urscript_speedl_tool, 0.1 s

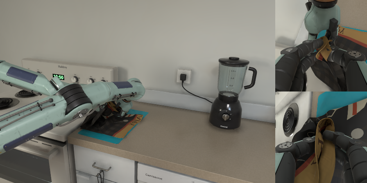R -122 490 1135, -40 64 66, 67 69 -27, 0, tips 0 -10 174, 15 12 176, -15 11 176. L -165 396 1017, 54 45 71, 26 72 -65, 0, tips 0 10 176, 15 -4 177, -15 -6 178. Camera 569, 0 32 95, 100 -1 0

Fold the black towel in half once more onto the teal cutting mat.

speedl(in_tool([0.060, 0.032, -0.025, -0.18, 0.17, -0.13]), a=5) # right
rq_move(255) # right
set_thumb([0.000, 0.000, 0.000]) # right
set_index([0.000, 0.000, 0.000]) # right
set_middle([0.000, 0.000, 0.000]) # right
speedl(in_tool([0.015, 0.110, 0.060, -0.13, -0.04, 0.39]), a=5) # left
rq_move(255) # left
set_thumb([0.000, 0.000, 0.000]) # left
set_index([0.000, 0.000, 0.000]) # left
set_middle([0.000, 0.000, 0.000]) # left
